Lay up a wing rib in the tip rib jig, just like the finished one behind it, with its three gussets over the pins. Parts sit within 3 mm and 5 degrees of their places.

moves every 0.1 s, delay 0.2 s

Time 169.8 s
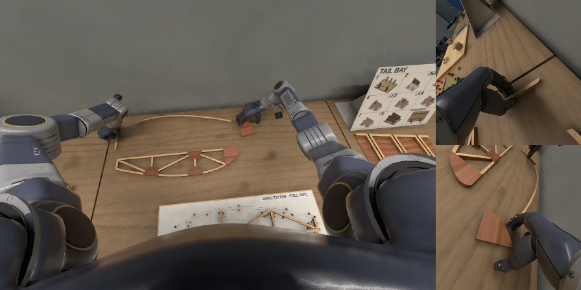C563 R541677371500600500400500497083t515498624i523596625m506596626r490540566l479539560e573604303 L373677351500600501599500514004t515462624i524443625m506443625r490458556l478458551e397578291 E494563

R501483496500499500500
R500481493500496500500
R497485485500491501500
R496489479500487502500
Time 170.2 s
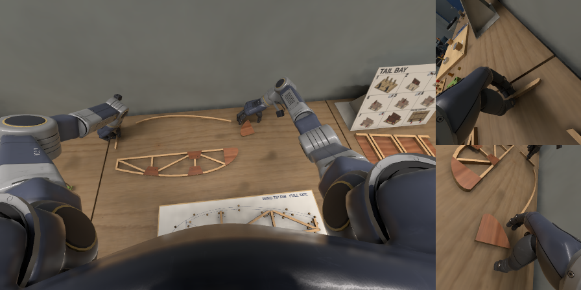C563 R541671370500600500400500495083t515498624i523596625m506596626r490541566l479539560e575605301 L373677351500600501599500514004t515462624i524443625m506443625r490458556l478458551e397578291 E494563

R497492478500486502500
R497494480499487502500
R498496485499490501500
R499497490500494501500
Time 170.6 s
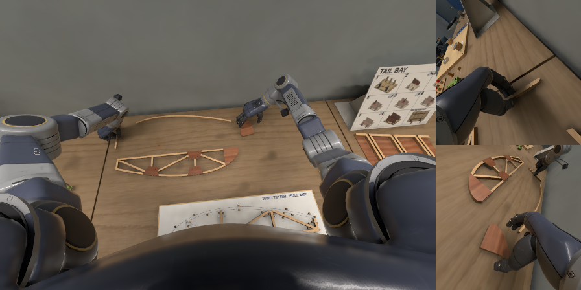C563 R539667362498600500403498477083t515498624i523596625m506596626r490541566l479539560e577608298 L373677351500600501599500514004t515462624i524443625m506443625r490458556l478458551e397578291 E494563

hold
hold
hold
hold
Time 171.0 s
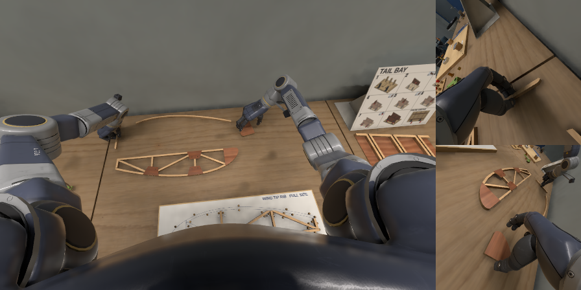C563 R539666359496600500405497469083t515498624i523596625m506596626r490541566l479539560e578608297 L373677351500600501599500514004t515462624i524443625m506443625r490458556l478458551e397578291 E494563

Rt500498500i498503500m500489498
Rt500494500i496506500m499467487
Rt500492499i493508499m499453464
Rt500493498i494506498m500463458
Rt500496499m501483470
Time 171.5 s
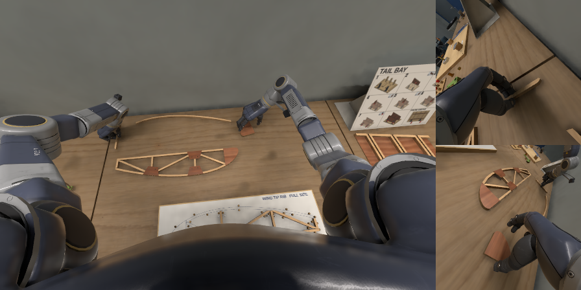C563 R539666359496600500405497469078t515493624i520602625m505570617r490541566l479539560e577608297 L373677351500600501599500514004t515462624i524443625m506443625r490458556l478458551e397578291 E494563

Rm501496488
Rm501499494
Rm500500495
Rm500500496
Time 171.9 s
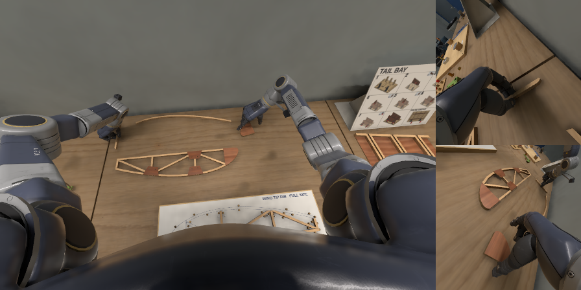C563 R539666359496600500405497469071t515488623i515604624m506543579r490541566l479539560e577608297 L373677351500600501599500514004t515462624i524443625m506443625r490458556l478458551e397578291 E494563

R500500498t500506501i499495501
R500502498t500511501
R500504497t500508501i500495501
R499507496499499500500t500504500i500500499
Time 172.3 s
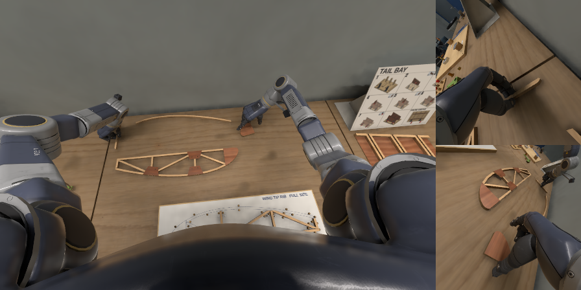C563 R538666359496600500405497469065t515492624i515600626m506543575r490541566l479539560e577608297 L373677351500600501599500514004t515462624i524443625m506443625r490458556l478458551e397578291 E494563

R499509496
R499509496t500501500
R499509496
R499509497 Lt501492498m499505498r500499500
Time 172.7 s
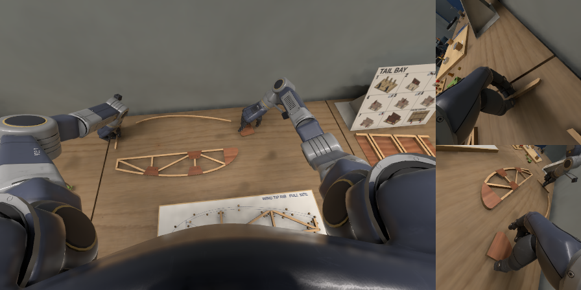C563 R538670358496600499405496468055t515498624i515593627m506543575r490541566l479539560e576609297 L373677351500600501599500514004t515462624i524443625m506443625r490458556l478458551e397578291 E494563

R499509498t500502500i500507498
R499508498t500507501i500502500m500500498r500500499l500501499
R500507498t500499500i500503498m500500499r500500501l500501500
R501505499t500498500r500500501
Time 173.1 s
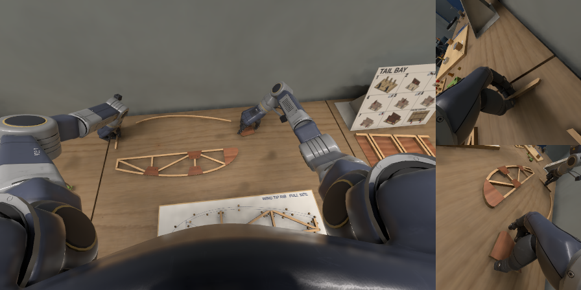C563 R537674357497600499405496468054t515500624i515595627m506543575r490541566l479539560e575610297 L373677351500600501599500514004t515463624i523443625m506444625r490457556l478458551e397578291 E494563

R501503499i500500499m500500501
R501501499t500503500r500500499
Rt500499500r500499500l500499500
hold
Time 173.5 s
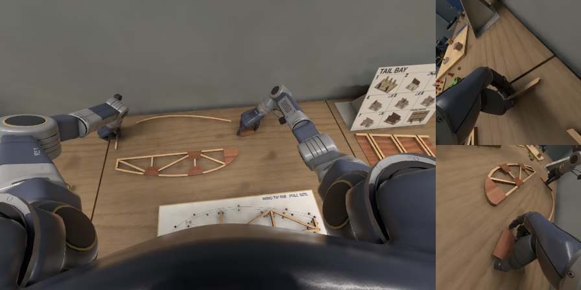C563 R538676357497600499405496468055t515500625i515596625m506543574r490540566l479540560e574610297 L373677351500600501599500514004t515463624i523443625m505444625r490457556l478458551e397578291 E494563

hold
R500499499
R500500500r500501500
hold
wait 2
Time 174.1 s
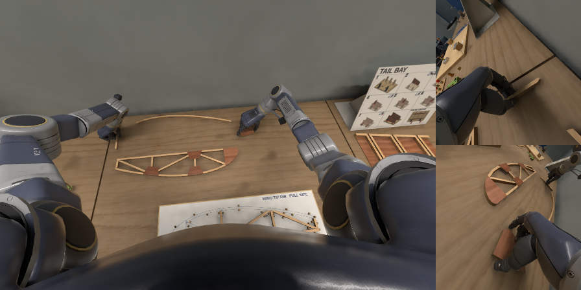C563 R537677358497600499405496468056t515498625i515595626m506543574r490540566l478539560e574609297 L373677351500600501599500514004t515463624i523443625m505444625r490457556l478458551e397578291 E494563

Rt500504500i500496500
R501499499
Rt500504500i500496500
R500499499t500504500i500496500
Ri500496500
Rt500504500i500496500
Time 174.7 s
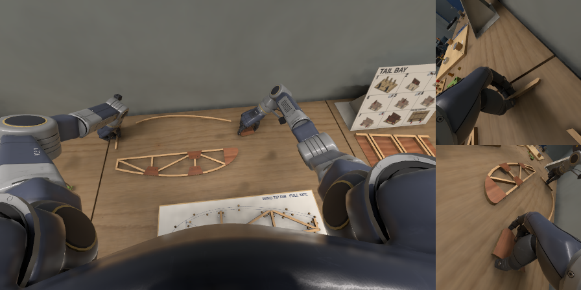C563 R537677358496600499405496468047t515504625i515589626m506543574r490540566l478539560e574609297 L373677351500600501599500514004t515463624i523443625m505444625r490457556l478458551e397578291 E494563

Rt500502500i500498500r500500499
Rt500506500i500494500m500500497r500500497l501501498 Lt500491497
Rt500508500i500492500
Rt500509500i500491500m500500497r500500497l501500497
Ri501491500m500500497r500500497l500500497
Rt501509500m500500497r500500497
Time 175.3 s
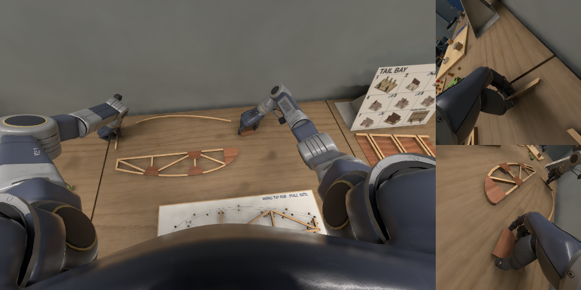C563 R537677358497600499405496468045t515505625i515588625m506543571r490540563l479539557e574609297 L373677351500600501599500514004t515462624i523443625m505444625r490457556l478458551e397578291 E494563

Rm500500497r500500497l500500498
Rm500500497r500500497l500501498
hold
Rt500509500m500500497r500501497l500501498
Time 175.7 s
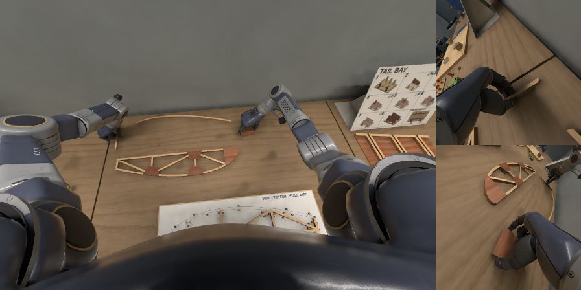C563 R537677358497600499405496468045t515505625i515587625m506544567r490540559l479540554e574609297 L373677351500600501599500514004t515462624i523443625m505444625r490457556l478458551e397578291 E494563

hold
R501498499 L500498499
R501496499m500501498r499501499l500501499 L500496499
R501494499e504497502 L500494498
R500493498 L500493498
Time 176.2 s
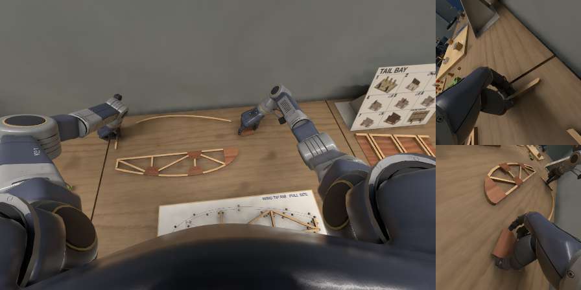C563 R538676358497600499405496468045t515505624i515587625m506544564r490541557l478541552e574609297 L373676351500600500599500514004t515462624i523443625m505444625r490457556l478458551e397578291 E494563

R500493498 L500493499
R501494498500499500500 L500494499
R501495499 L500496499
hold
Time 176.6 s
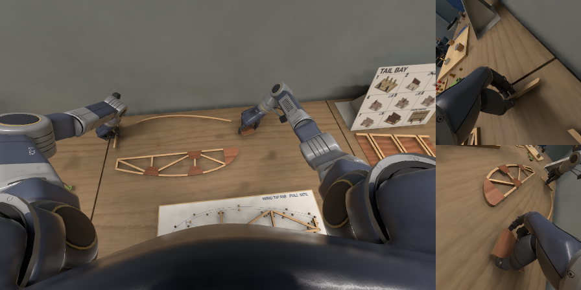C563 R538673358497600499405496468046t515505624i515587625m506545563r490542556l478542551e576609297 L372674351500600501599500514004t515462624i523443625m505444625r490457556l478458551e395576291 E494563

R500499499
hold
hold
R498496496 L503496498
R496491493 L505492496
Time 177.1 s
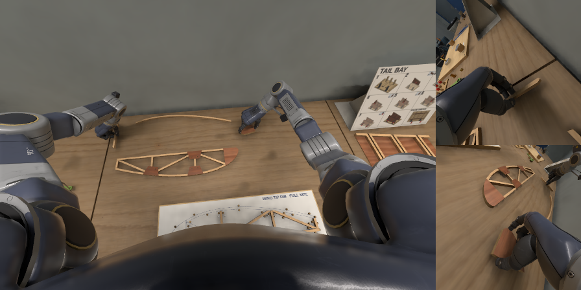C563 R538673358497600499405496468046t515505624i515587625m506545563r490542556l478542551e576608297 L372673351500600501599500514004t515462624i523443625m505444625r490457556l478458551e395576291 E494563

R494485490 L507486493
R493480489 L510481491
R492478487 L512479490
R493478488 L512481490
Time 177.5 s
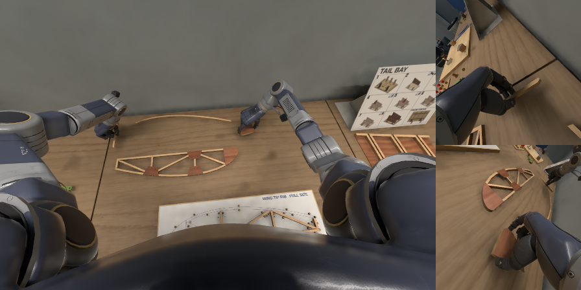C563 R535668355497600499405496468046t515505624i515587625m506545563r490542556l478542551e578611293 L375669350500600501599500514004t515462624i523443625m505444625r490457556l478458551e392571289 E494563

R494483490 L509486492
R496489493 L506491495
L503495497
hold
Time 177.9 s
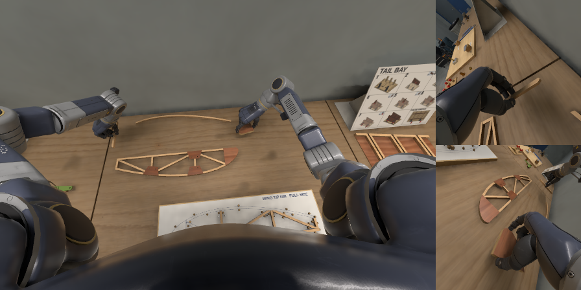C563 R532660351497600499405497468046t515505624i515587625m506545563r490542556l478542551e579613291 L379662347500600501599500514004t515462624i523443625m505444625r490457556l478458551e389565288 E494563

hold
hold
B496500500
B484500500
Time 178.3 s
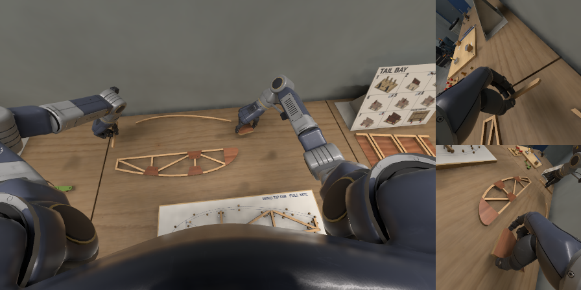C563 R532659350497600499405496468046t515505624i515587625m506545563r490542556l478542551e579613291 L379661346500600501599500514004t515462624i523443625m505444625r490457556l478458551e389565287 E494563

B469500500
B456500500
B449500500
B448500500
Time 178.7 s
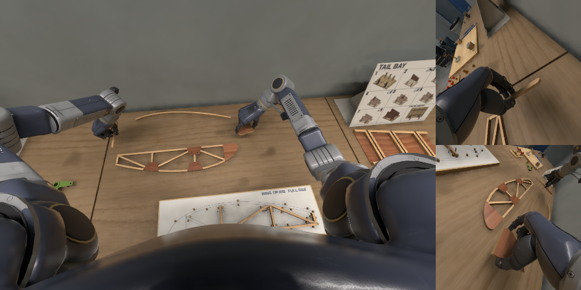C563 R532659349497600498405496468046t515505624i515587625m506545563r490542556l478542551e579613287 L379661344500600500599500514004t515462624i523443625m505444625r490457556l478458551e389564284 E494563

B454500500
B465500500
B481500500
hold
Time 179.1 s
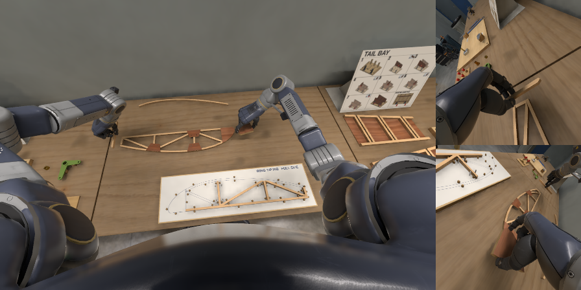C563 R532659352497600499405497468046t515505624i515587625m506545563r490542556l478542551e578613294 L379661348500600501599500514004t515462624i523443625m505444625r490457556l478458551e389566290 E494563

hold
hold
hold
hold
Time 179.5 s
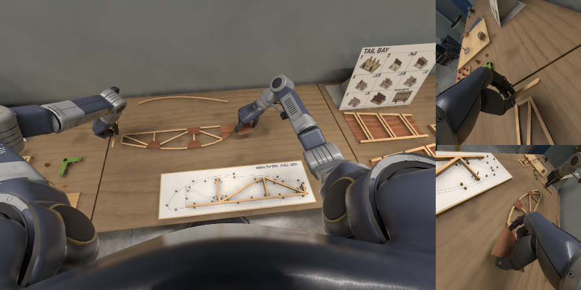C563 R532660350497600498405496468046t515505624i515587625m506545563r490542556l478542551e579612290 L379662346500600500599500514004t515462624i523443625m505444625r490457556l478458551e390565286 E494563

hold
hold
hold
R500500501
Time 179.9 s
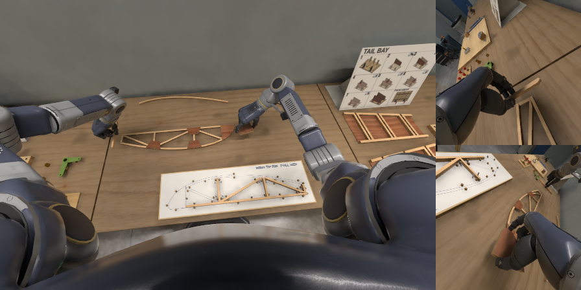C563 R532659351497600499405496468046t515505624i515587625m506545563r490542556l478542551e579613291 L379661346500600501599500514004t515462624i523443625m505444625r490457556l478458551e389565288 E494563

Rt502509500i500491500r500501499
L504499495500499500500
L511499490500497500500
L521498485500494500500
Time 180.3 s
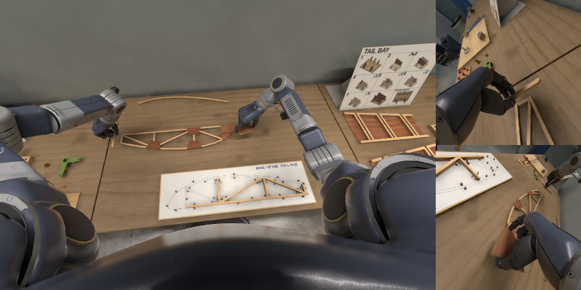C563 R532659350497600499405496468046t516505625i515587625m506545563r490543556l478542551e579613290 L380661345500600500599500515004t515462624i523443625m505444625r490457556l478458551e389565287 E494563

R501500499t499509500 L531498481500491500500
L538497476500489501500
L543498472500488501500
L544498471500488500500
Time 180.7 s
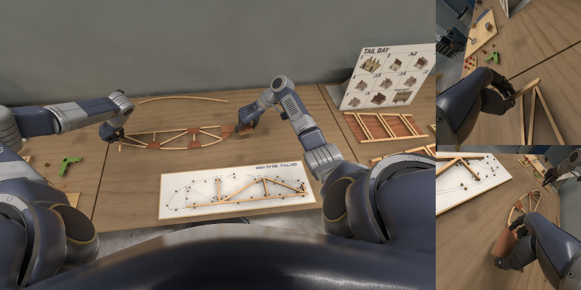C563 R532659350497600499405496468046t516505625i515587625m506545563r490543556l478542551e579613291 L392661338499600501596500527004t515462624i523443625m505444625r490457556l478458551e390565288 E494563

L544499471499488500500t499492498i499505498
L543500471499487500500
L543500472500487500500
L542500472500488500500e510516506
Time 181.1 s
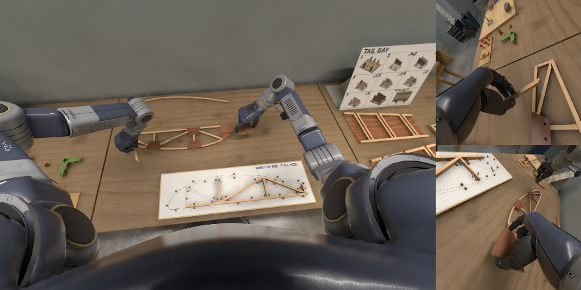C563 R532659350497600499405496468046t515505624i515587625m506545563r490543556l478542551e579613291 L411660325499600500589501545004t514463624i523444625m505444625r490457556l478458551e393568291 E494563

L542498472499488500500
L542498471499488500500t501491497
L542498472500488500500
L541499473500488500500e517507511
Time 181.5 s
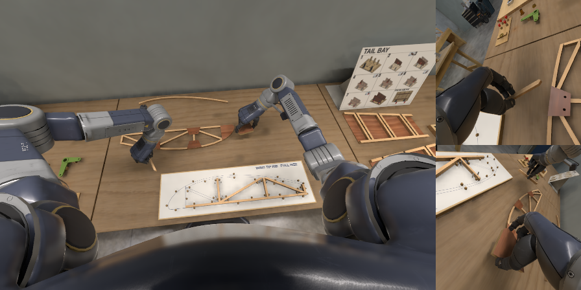C563 R532659350497600499405496468046t515505624i515587625m506545563r490543556l478542551e579613291 L430660313498600500580502560004t514463625i523444625m505444625r490457556l478458551e398574294 E494563

L539499473500488500500
L539499472500488500500
L539499470500488499500
L541498470500488499500e519515508
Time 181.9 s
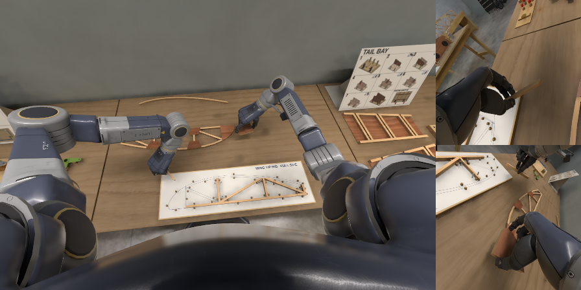C563 R532660351497600499405496468046t515505624i515587625m506545563r490543556l478542551e578613291 L448660301498600500567502574004t514463624i523444625m505444625r490457556l478458551e405580297 E494563

L543499471500488500500e526507514
L544500472499488500500
L542500472499487500500
L539504473500488500500
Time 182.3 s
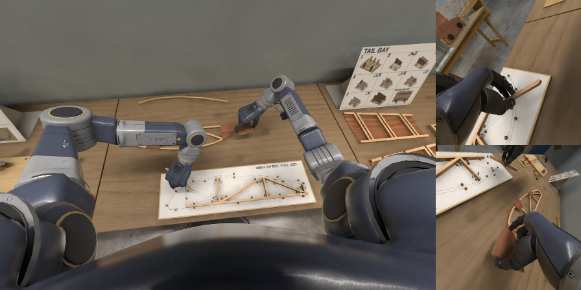C563 R532659351497600499405496468046t515505624i515587625m506545563r490543556l478542551e579613291 L466659289497600499553502585003t514463624i523444625m505444625r490457556l478458551e415584302 E494563

L537510476500489499500
L527516483500492499500
L512518492
L501514498
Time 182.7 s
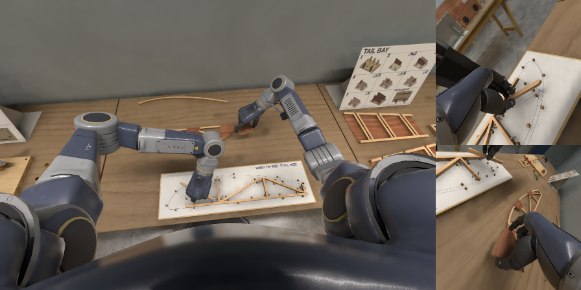C563 R532659351497600499405496468046t515505624i515587625m506545563r490543556l478542551e578613291 L482663279497600498538503592003t514463624i523444625m505444625r490457556l478458551e425592302 E494563

L498506500
L499501500
Rt499509500i501491500
hold
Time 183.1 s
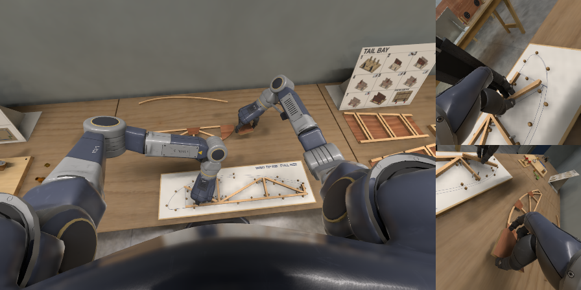C563 R532659351497600499405496468046t515505624i515587625m506545563r490543556l478542551e579613291 L482667278498600498538502592003t514463624i523444625m505444625r490457556l478458551e426593302 E494563

hold
L499500499
hold
L498501499
hold
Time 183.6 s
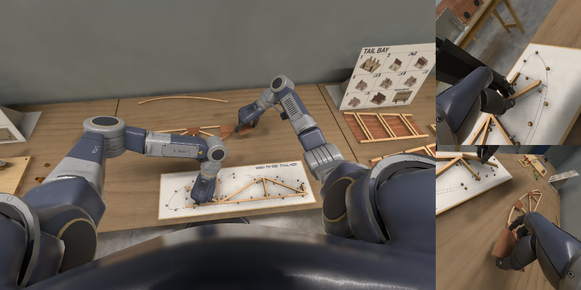C563 R532659351496600499405496468045t514506624i515588625m506545563r490543556l478542551e578613291 L482667279498600499538502592003t514463624i523444625m505444625r490457556l478458551e426593302 E494563

hold
hold
L500500499501499499500
L500501498502498498500
L500502498502498498500t502491497
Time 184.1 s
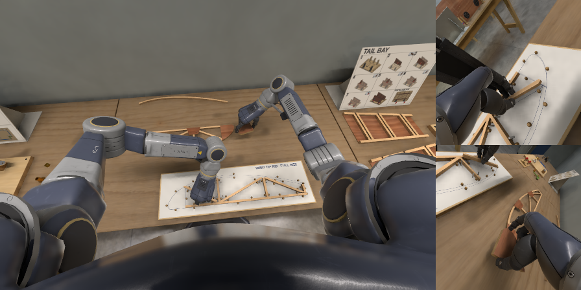C563 R532659351496600499405496468045t514506624i515588625m506545563r490543556l478542551e578613291 L482668279498600499538502593003t514463624i523444625m505444625r490457556l478458551e425593301 E494563

L500501499501498498500
L500500499
hold
hold
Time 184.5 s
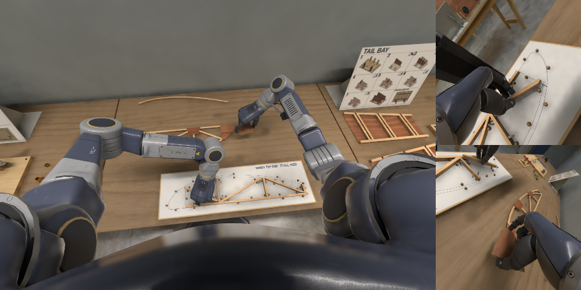C563 R532659351497600499405496468045t514506624i515588625m506545563r490543556l478542551e578613291 L483668279501600501535499594003t514463624i523444625m505444625r490457556l478458551e424594301 E494563

Rt501509500
L499500499
hold
L499501499
L500502499500501499500
L500503499
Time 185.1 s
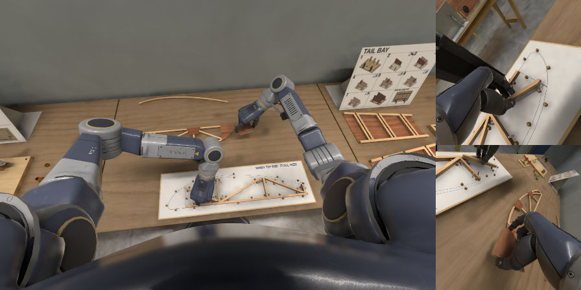C563 R532659351497600499405496468046t515505624i515587625m506545563r490543556l478542551e578613291 L482669278501600501535499594003t515463624i523444625m505444625r490457556l478458551e424594300 E494563

L500503499500501500500
L500504499
L500504499
L500504499
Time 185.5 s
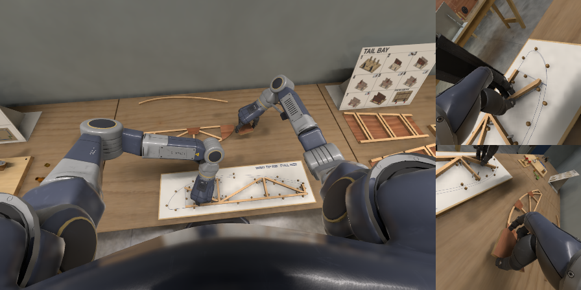C563 R532659351497600499405496468046t515505624i515587625m506545563r490543556l478542551e578613291 L483670279502600500536499593003t515463624i523444625m505444625r490457556l478458551e424594300 E494563

L500503499
L500502499
L500501500
hold
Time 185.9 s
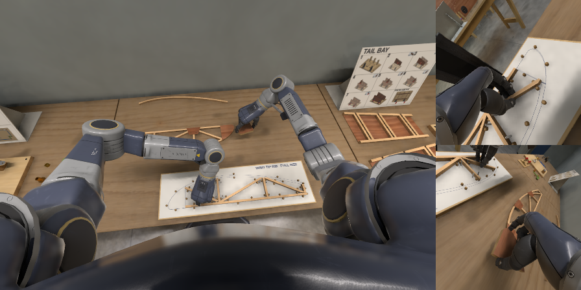C563 R532659351497600499405496468046t515505624i515587625m506545563r490543556l478542551e578613291 L483672279502600500536499593003t515463624i523444625m505444625r490457556l478458551e425595300 E494563

L500500499
Rt502509500i500491500
hold
hold
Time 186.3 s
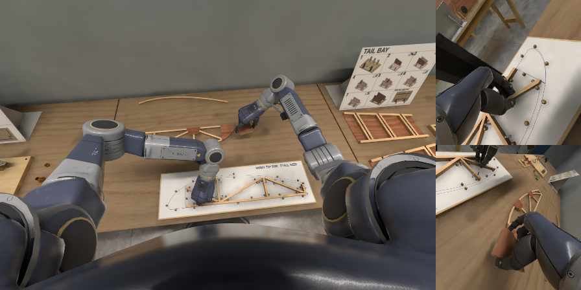C563 R532659351497600499405496468046t515505624i515587625m506545563r490543556l478542551e578613291 L483672279502600500536499593003t515462624i523444625m505444625r490457556l478458551e425595300 E494563

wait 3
L501499499
L502499498
Rt499509500
hold
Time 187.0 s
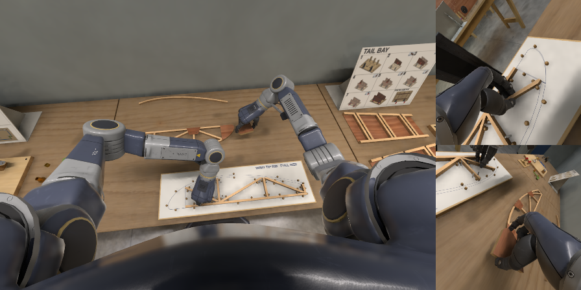C563 R532659351497600499405496468046t516505625i515587625m506545563r490543556l478542551e579613291 L483672279502600500536499593003t515462624i523444625m505444625r490457556l478458551e425595300 E494563

L500500499
hold
hold
Lt500495499i500502500m500502499
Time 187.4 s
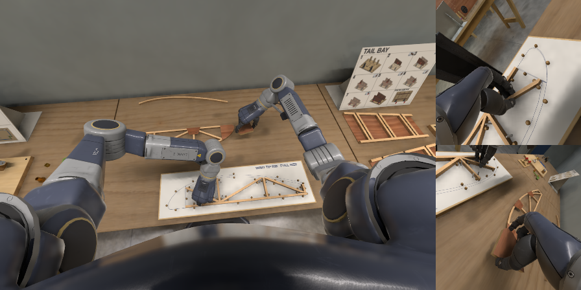C563 R532659351497600499405496468046t515505624i515587625m506545563r490543556l478542551e579613291 L484672278502600500536499593003t515462624i523444625m505444625r490457556l478458551e426595300 E494563

Lt499500500i500501500m500501500
Lt500501500i500499500m500499500
Lt500503500i500497500m500497500
Lt500504500i500496500m500496500
Lt500505500i500494500m500495500r500501502l500501501
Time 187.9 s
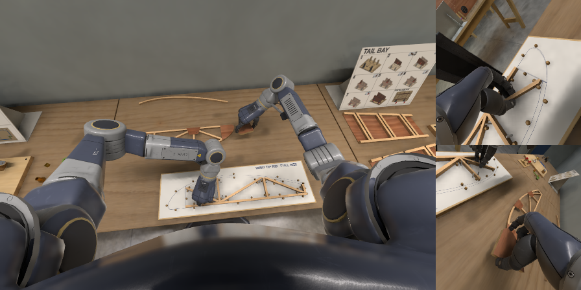C563 R532659351497600499405496468046t515505624i515587625m506545563r490543556l478542551e578613291 L484672278502600500536499593007t514465625i524442625m505442625r490457556l478458551e426595300 E494563

Li500496500m500496500r500500504l501503503
Lr500502505l501502505
Lt501501500m501499500r500501503l500501503
Lr500503504l500500502
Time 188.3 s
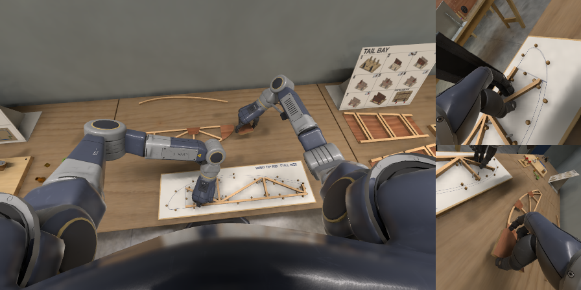C563 R532659351497600499405496468046t515505624i515587625m506545563r490543556l478542551e578613291 L484672278502600500536499593017t514469625i524437625m506437625r490458560l479461554e425595300 E494563

Ll500500502
Lr500501503
Ll501500502
hold
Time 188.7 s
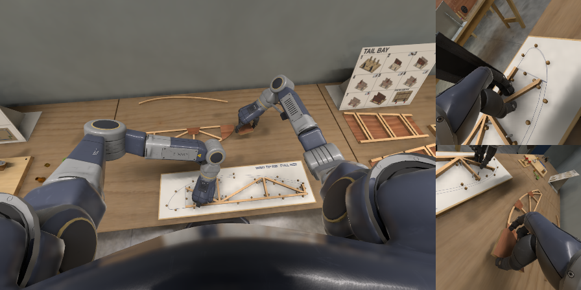C563 R532659351497600499405496468046t515505624i515587625m506545563r490543556l478542551e578613291 L484672278502600500536499593018t515469624i524437625m506437625r490461565l479461557e425595300 E494563

Lr500499501l500500502
L500496499r500499501
L500488498l500500501
L499477500501502500500
L497466504501504500500
